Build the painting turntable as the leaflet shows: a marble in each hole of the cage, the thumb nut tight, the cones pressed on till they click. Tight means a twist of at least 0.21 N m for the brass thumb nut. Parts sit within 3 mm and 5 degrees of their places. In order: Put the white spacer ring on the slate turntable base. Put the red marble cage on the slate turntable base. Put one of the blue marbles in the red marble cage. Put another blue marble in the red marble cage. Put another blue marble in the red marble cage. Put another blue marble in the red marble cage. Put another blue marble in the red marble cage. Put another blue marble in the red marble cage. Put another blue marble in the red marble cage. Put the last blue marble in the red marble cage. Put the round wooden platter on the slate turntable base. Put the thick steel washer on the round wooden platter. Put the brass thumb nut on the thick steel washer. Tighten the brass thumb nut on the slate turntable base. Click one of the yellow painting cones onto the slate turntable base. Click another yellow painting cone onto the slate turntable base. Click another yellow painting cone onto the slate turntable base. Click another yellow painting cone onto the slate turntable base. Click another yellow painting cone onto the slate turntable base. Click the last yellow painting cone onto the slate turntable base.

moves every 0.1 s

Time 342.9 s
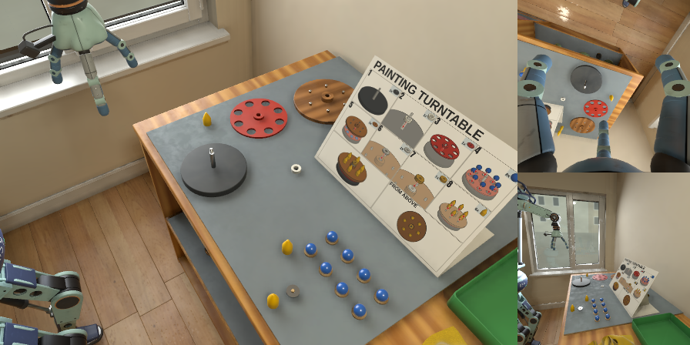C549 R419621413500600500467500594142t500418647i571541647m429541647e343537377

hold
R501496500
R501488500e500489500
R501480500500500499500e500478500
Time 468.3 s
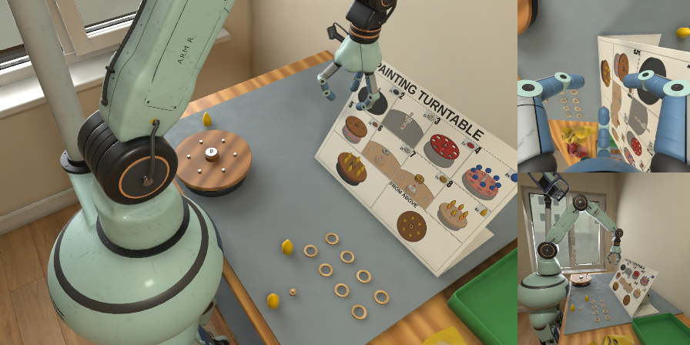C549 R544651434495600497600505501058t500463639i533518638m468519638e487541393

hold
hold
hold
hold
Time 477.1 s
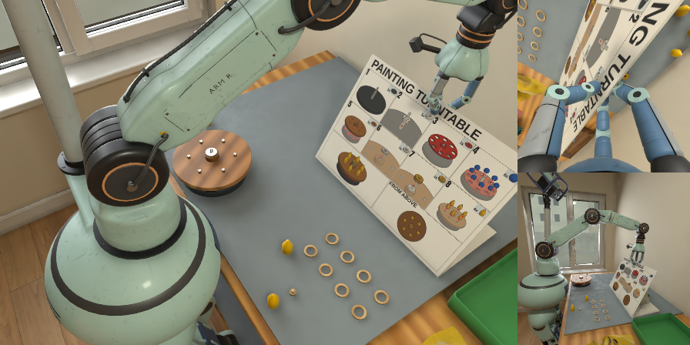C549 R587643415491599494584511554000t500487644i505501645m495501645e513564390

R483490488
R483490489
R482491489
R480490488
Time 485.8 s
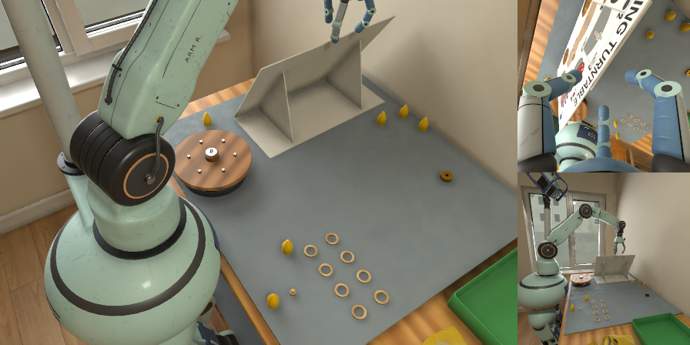C549 R544632475494599509556510418076t500454649i539523649m461523649e488551408

Rt500465498i529516499m471517498
Rt500480497i522513496m479512496
Rt500489497m489506497
Rt500495498
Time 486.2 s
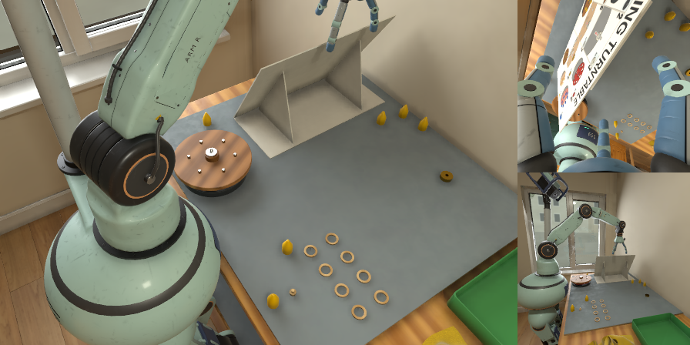C549 R544632475494599509556510418142t500420647i569540647m431540647e488551408

Rt500496499
Rt500499500
Rt500501500 B500499500
B500494500
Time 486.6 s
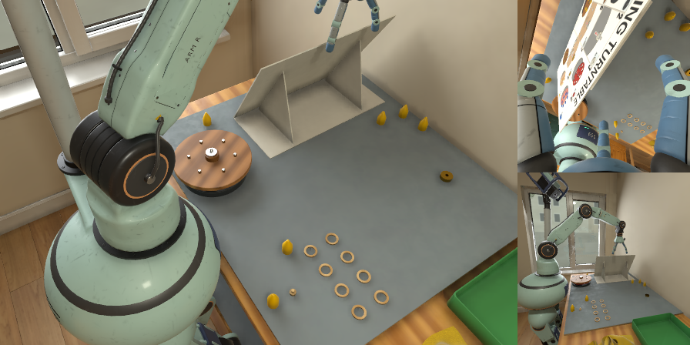C549 R544632475494599509556510418142t500417646i571541646m429541647e488551408

B500486500
B500478500
B500472501
B500469501
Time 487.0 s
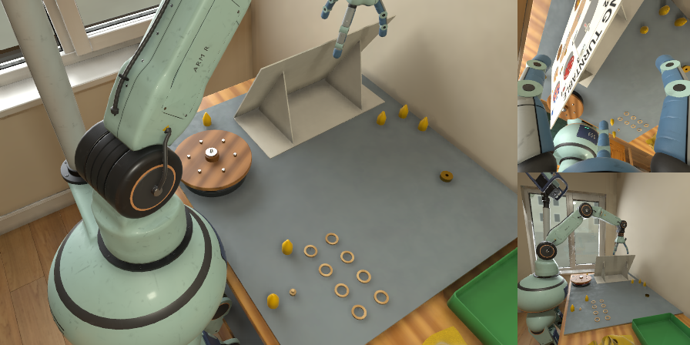C549 R548632468494599508556510418142t500418646i571541646m429541647e493551401

B500470500
B501474500
B501479500
B500485501
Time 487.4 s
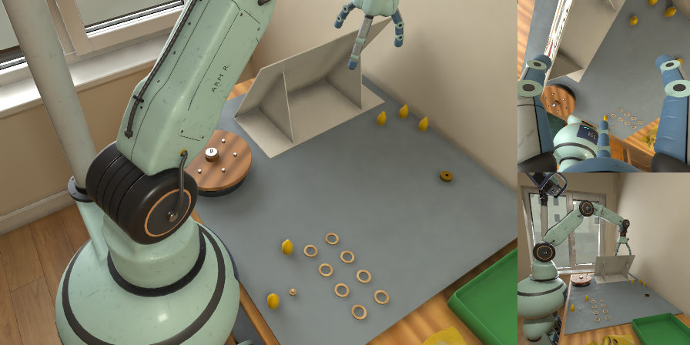C549 R554632457494599509556510418142t500418646i571541646m429541647e499551391

hold
R499500501
hold
hold
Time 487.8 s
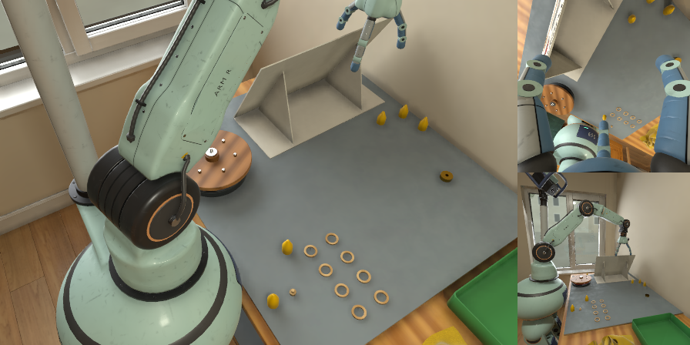C549 R555632457494599509557510418142t500418646i571541646m429541647e499551390

hold
hold
hold
hold
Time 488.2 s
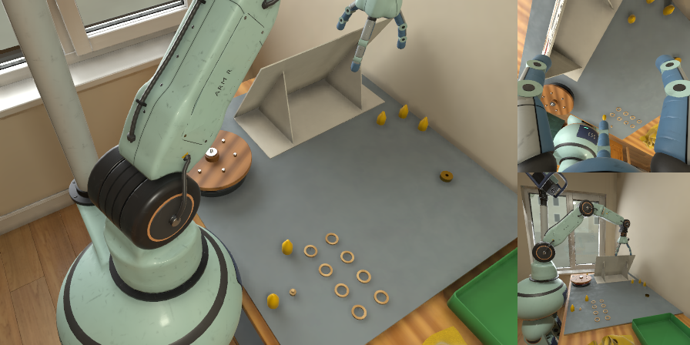C549 R555632456494599509557510418142t500418646i571541646m429541647e499551390

R511509494t500511500i491494500m509495500
R522520488500501499500t500513500i489494500m510494500
R530528483499501498500t500511500i490494500m509494500
R533530481499501497500t500507500i491495500m509495500
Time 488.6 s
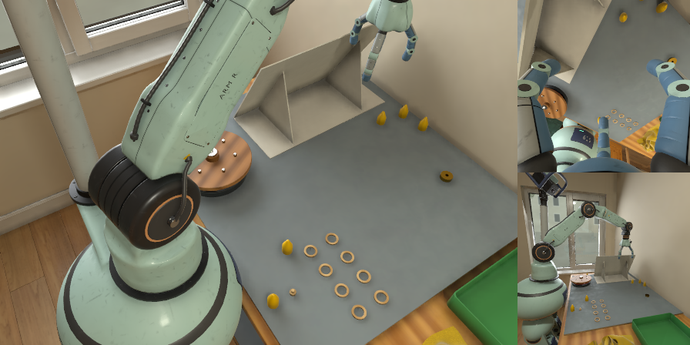C549 R563639452496600508556509418124t500430647i560535647m439535647e504554390

R534533479499501497500t500506500i490494500m510495500
R533533480499501497500t500505500i490494500m509495500
R534534479499501497500t500506500i490494500m509495500
R534533479499502497500t500507500i490494500m509494500
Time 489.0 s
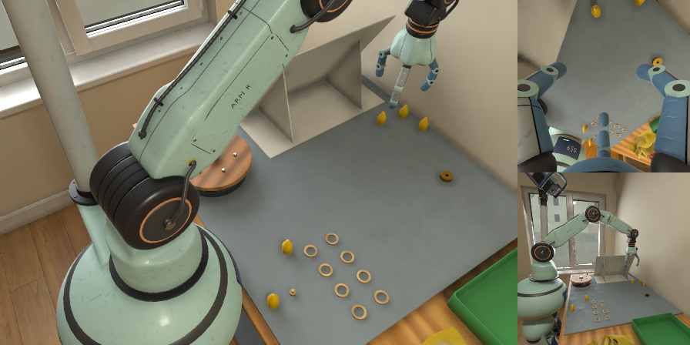C549 R578654442499600506555506417101t500438647i548528647m450529647e513562389

R533533479499502497500t500508500i490494500m509494500
R532533479499501496500t500508500i490494496m510494498
R533534479499501496500t500508500i490494492m510494494
R534533480499502496500t500508500i488493487m511494490
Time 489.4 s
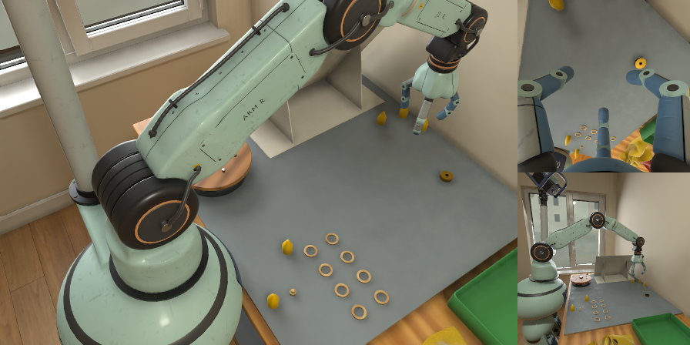C549 R590666434503600505554502416078t500447647i537521645m461522646e522572387

R535534480499502496500t500509499i490494490m511494488
R534534480499501497500t500512492i497498494m509495491
R532535481499501497500t500512490i498499498m503498496
R529534484499501497500t500512488i498499499m502499499
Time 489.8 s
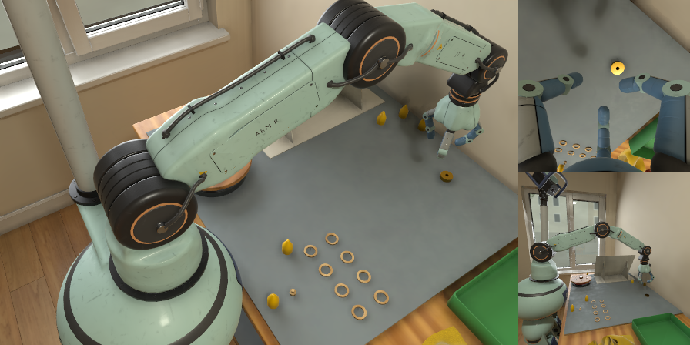C549 R607683424507600503551499414050t500462640i527515633m474515633e531587385

R521533489t500510495i497498499m503498499
R512530494500500498500t500506501i490494495m510494495
R505518497t500497503i499500500m501500500
Rt500499497m498502501
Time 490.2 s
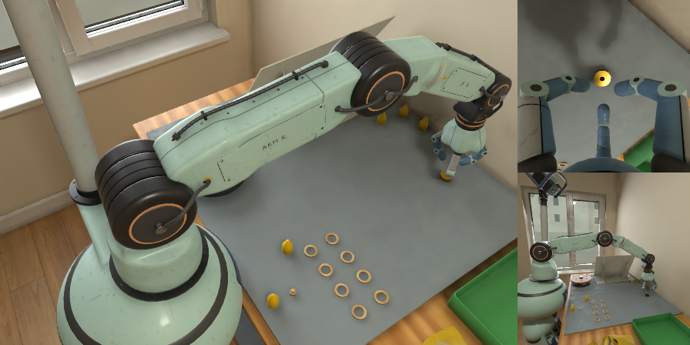C549 R613695420509600502551497414035t500471636i521512630m480511630e535599384

Rt500501495i504503502
Rt500501497i498499499m501499499
R500501501t500501499i501500500m499500500
R500509501t500504498i496497498m504497498
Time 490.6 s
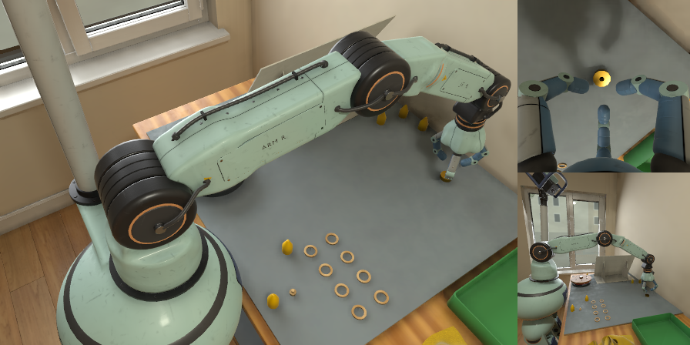C549 R613695420510599502551497414039t500470633i523513632m477513632e535598384

R500518501t500501500i502501501m498501501
R500523501
R500523501499501499500
R500518501
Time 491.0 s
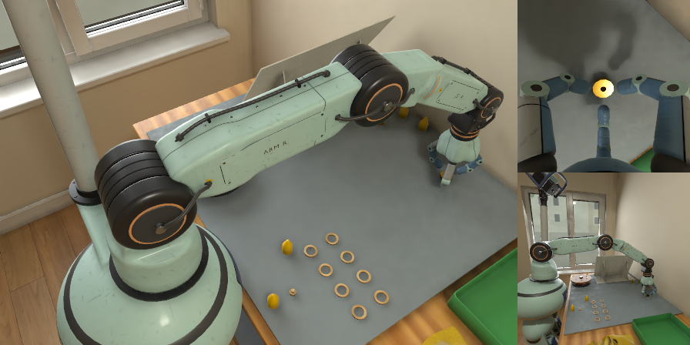C549 R613704420510599502550496414040t500472632i524514632m476514632e536605385

R500514501500500500500
hold
R501502500
hold
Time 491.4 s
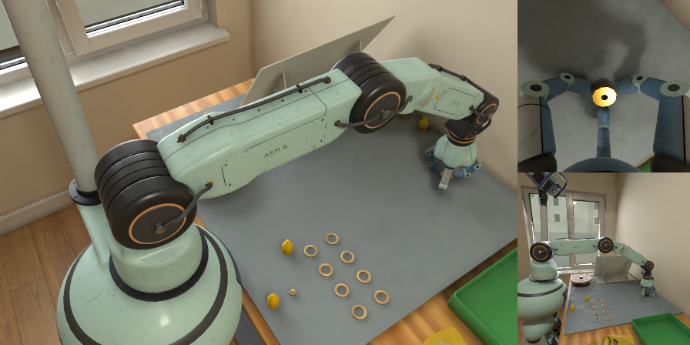C549 R613708421510599501550496414041t500472633i524514632m475514632e536608385

Rt500506500i496498500m504498500
hold
Ri496498500m504498500
Rt500503500i496498500m504498500
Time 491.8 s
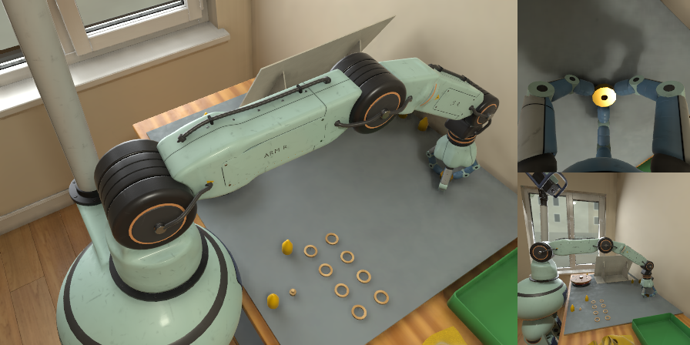C549 R613708421510599501550496414031t500477633i520512632m479512632e536608385

Ri496498500m504498500
Rt500503500i500499500m504498500
Rt500498500i501500500m504498500
Rt500502498i495497497m504498498
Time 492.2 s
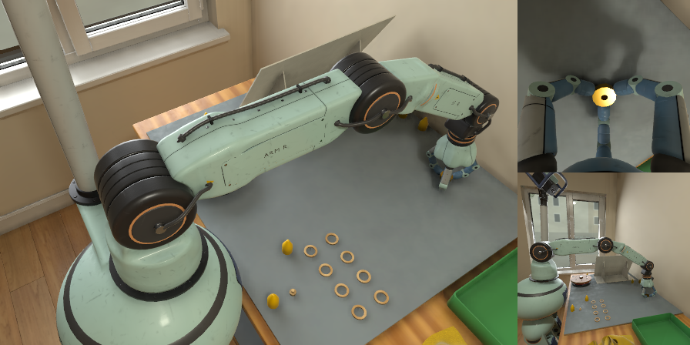C549 R613708421510599502550496414028t500478633i520511633m482510633e536608385

Rt500505496i489494494m507496495
Rt500507496m508495494
hold
R500499500
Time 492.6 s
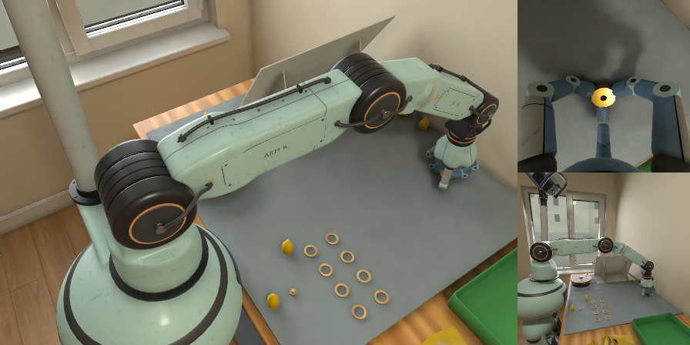C549 R613708421510599502550496414025t500479632i518510632m483509632e536609385

R499495500
R499489500
R499482500
R500479500
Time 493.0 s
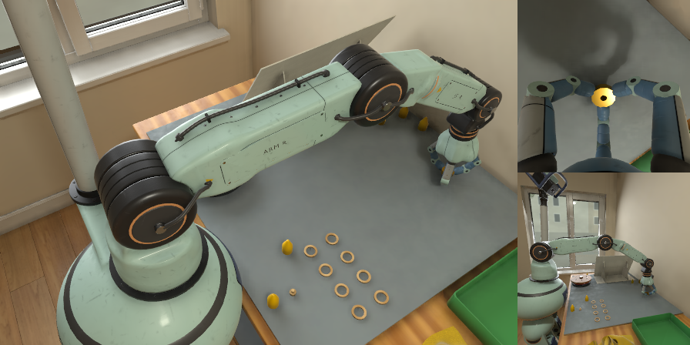C549 R613702421511599502550496414025t500479632i518510632m483509632e536604385

R500486500
hold
Rt500507496i490494494m509496494
R500499500t500508496i489493493m510495493
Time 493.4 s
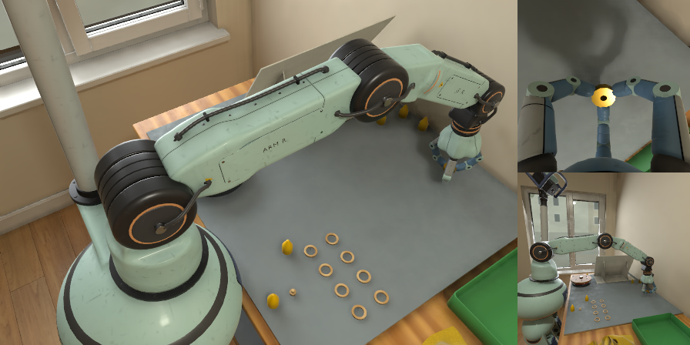C549 R613700421510599502550496414025t500479632i518510632m483509631e535602385

R498498500t500509495i488492492m511494492
R487493499m511494493
R473488499
R460487499500500501500
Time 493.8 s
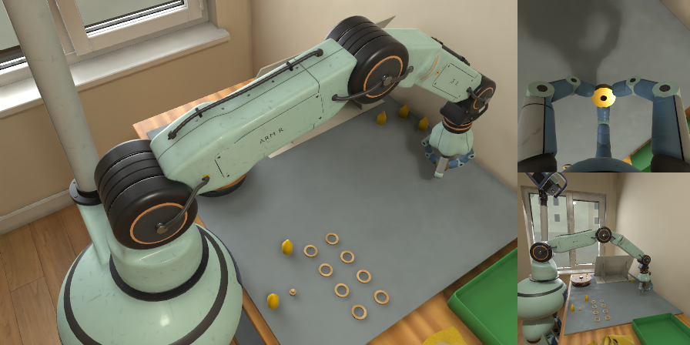C549 R605697421511599502550496414025t500479632i518510632m483509631e533593385

R452491498
R448494498
R447495498499500502500
R447494498
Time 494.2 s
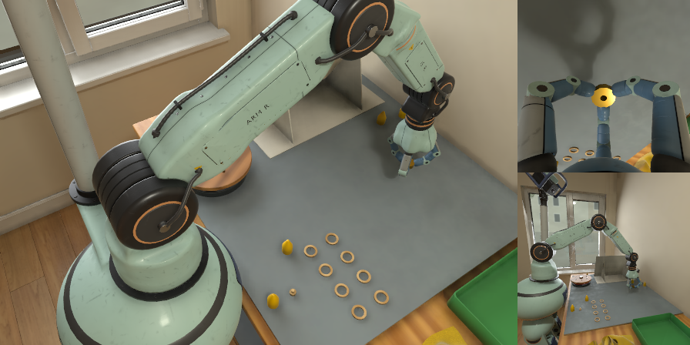C549 R582694420509600501550496414025t500479632i518510632m483509631e524574386

R448494498500500502500
R448495499500500502500
R447495501499500502500
R448496501499500502500
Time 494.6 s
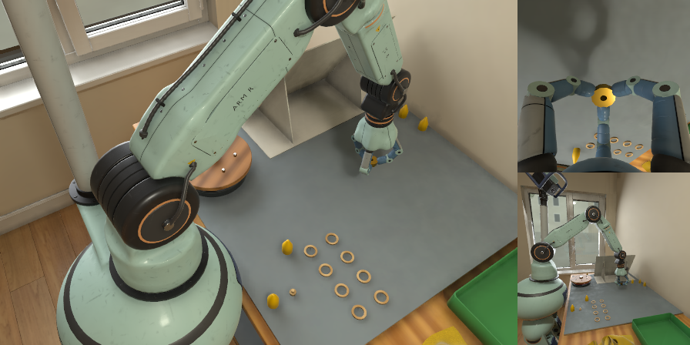C549 R560692420508600501551497414025t500479632i518510632m483509631e513562387

R448496501
R448496501500500502500
R448496500500500503500
R448496500
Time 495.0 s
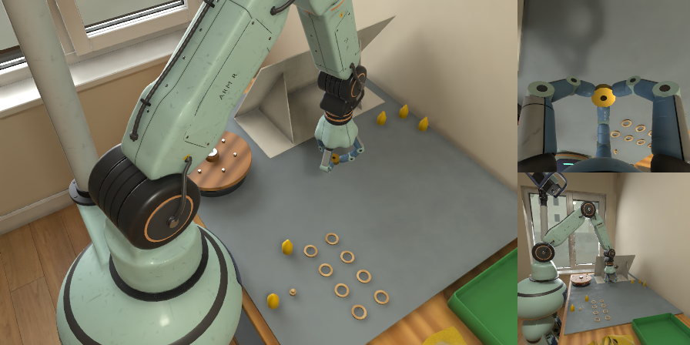C549 R536690421506600501551498414025t500479632i518510632m483509631e503553389

R449496502499500502500t500507496i489493493m509495495
R449497502499500502500t500509496i488493492m510494494
R448498502
R448496502500500502500
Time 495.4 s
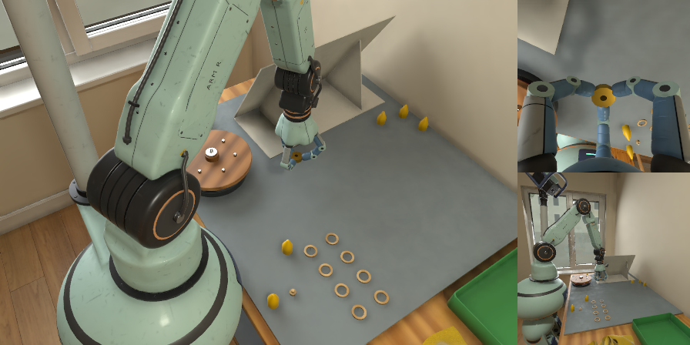C549 R514689422504600500551498414024t500479632i518510632m483509631e492548391

R448493503t500509495
R448492505500500502500
R448492506
R450493506499500502500
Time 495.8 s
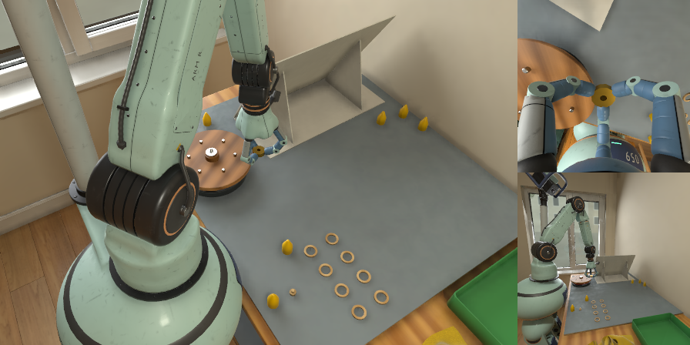C549 R494686424503600501551499414024t500479632i518510632m483509631e480543393

R449493507
R451494508500500502500
R453496509
R461500508500500502500
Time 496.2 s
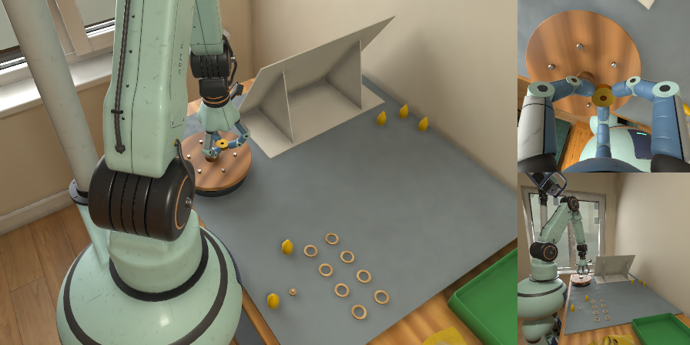C549 R470683429502600500551499414024t500479632i518510632m483509631e468540394

R473504506
R486504504
hold
hold
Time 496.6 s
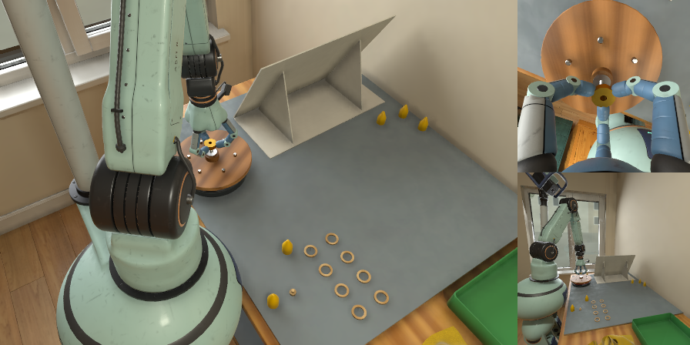C549 R465684430501600500551499414024t500479632i518510632m483509631e464541396

Rt500506496i493494495m506496497
hold
R500503501500500501500
R499506502
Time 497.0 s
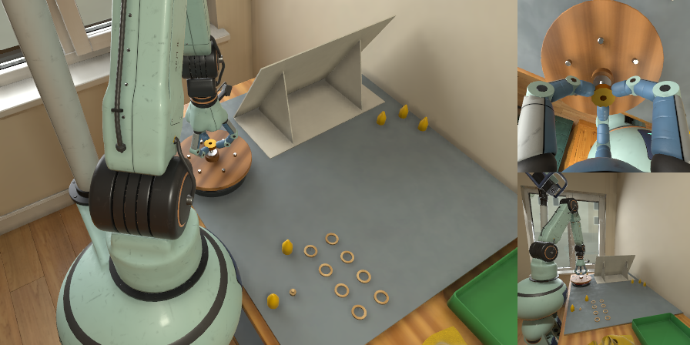C549 R465685430500600500551500414025t500479632i518510632m483509632e464542397

hold
R500502500
hold
hold
R500500500
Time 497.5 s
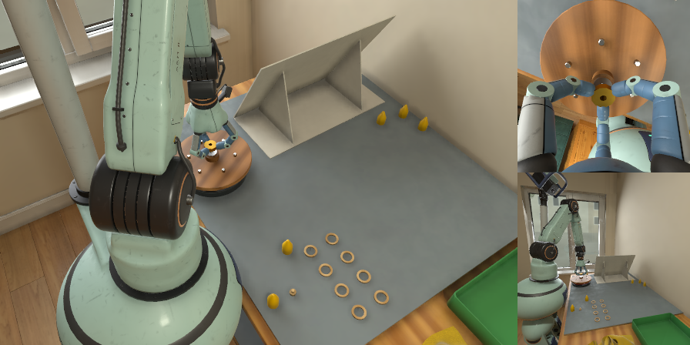C549 R465686430500600500551500414025t500479632i518510632m483509632e465543398

R500502500
R500503500
R500504500
R501505500
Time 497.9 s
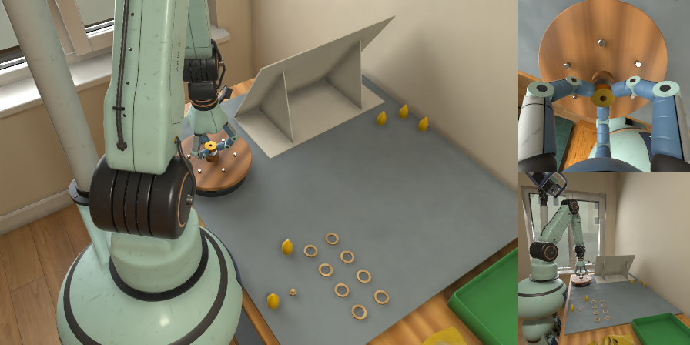C549 R465687430500600500551500414025t500479632i518510631m483509632e465543399

R501506500m508496495
R500505500t500508496i492494496m510495494
Ri491493496m511495493
R501504500500500500500t500509496m511494493
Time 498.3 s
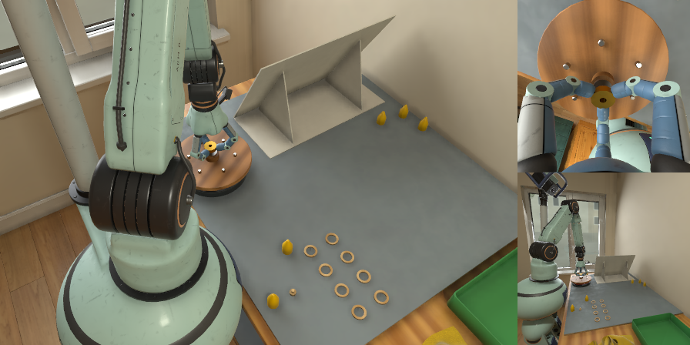C549 R465688430500600500551500414024t500479630i517509630m483509631e465544400

Rm511494494
R500503500
R500499500
R500495501
